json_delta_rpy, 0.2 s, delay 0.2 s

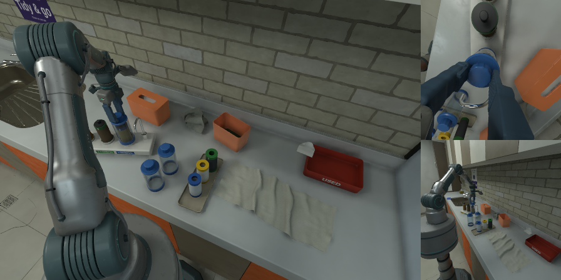R 472 468 212, 0 0 -100, 96 29 0, 40. Base. Camera 49 -263 901, 56 33 -76, 53 -85 1

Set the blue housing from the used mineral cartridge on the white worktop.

{"arm": {"position": {"x": -2.9, "y": 3.9, "z": 0.1}, "rotation": {"roll": 0.1, "pitch": 0.1, "yaw": 12.7}, "grip": 0.34}}
